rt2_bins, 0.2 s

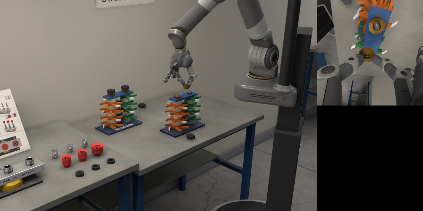R 449 4 275, -7 -28 -96, 96 -28 1, 15, tips 0 -25 176, 30 107 171, 0 14 179, -30 95 176. Base. Camera -155 1955 903, 34 -87 -35, -93 -36 1

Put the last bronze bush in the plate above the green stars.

0 123 104 125 128 127 136 254 128 128 128 128 128 128 128 128 128 128 128 128 128 128 128
